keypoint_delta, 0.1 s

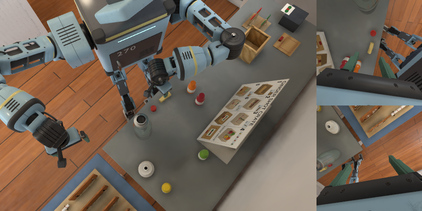R -329 911 188, 0 100 0, -88 0 -47, 110. L 12 1015 476, 6 100 6, -66 0 75, 59. Base. Camera 1219, 0 93 37, 100 0 0

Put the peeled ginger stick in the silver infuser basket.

R500500500 L497529513511498509511498509 B500500500
